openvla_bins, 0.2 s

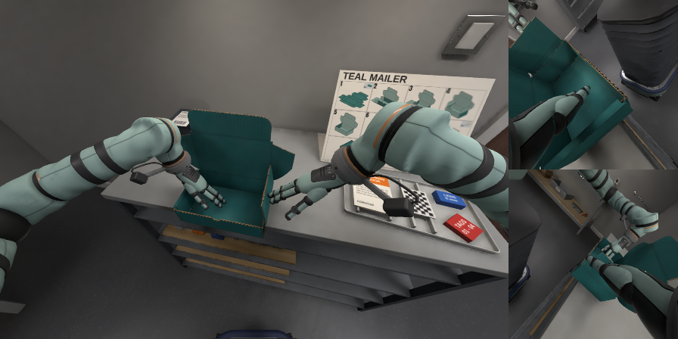R 114 81 359, 11 72 69, -95 -12 27, 30, tips 59 75 71, 21 114 89, 3 123 93. L -177 81 487, -35 61 71, -93 -34 -17, 25, tips 47 -87 63, 22 -121 81, 3 -129 86. Base. Head 0 31. Camera 1269, 0 -70 -71

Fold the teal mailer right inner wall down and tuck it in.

128 128 128 128 128 128 227 101 90 143 127 120 133 128 111 134 128 128 128 128 128 128 33 128 128 128 128 128 128 128 128 128 128 128 128 128 128
